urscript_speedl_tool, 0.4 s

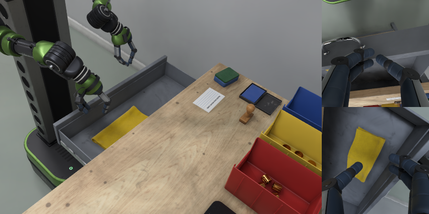R -162 784 723, 12 99 -1, -98 12 16, 48, tips 0 -33 146, 12 32 147, -12 32 147. L -70 810 1049, 27 93 -24, 82 -9 56, 2, tips 0 10 144, 12 -10 146, -12 -10 146. Camera 1706, 7 72 69, 100 -10 0

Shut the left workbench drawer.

speedl(in_tool([-0.001, 0.000, 0.000, 0.00, 0.00, 0.00]), a=5) # right
rq_move(157) # right
set_thumb([0.000, 0.000, 0.000]) # right
set_index([0.000, 0.000, 0.000]) # right
set_middle([0.000, 0.000, 0.000]) # right
speedl(in_tool([0.057, 0.018, 0.083, -0.03, -0.13, -0.35]), a=5) # left
rq_move(255) # left
set_thumb([0.000, -0.004, 0.000]) # left
set_index([0.000, 0.007, -0.001]) # left
set_middle([0.000, 0.007, -0.001]) # left
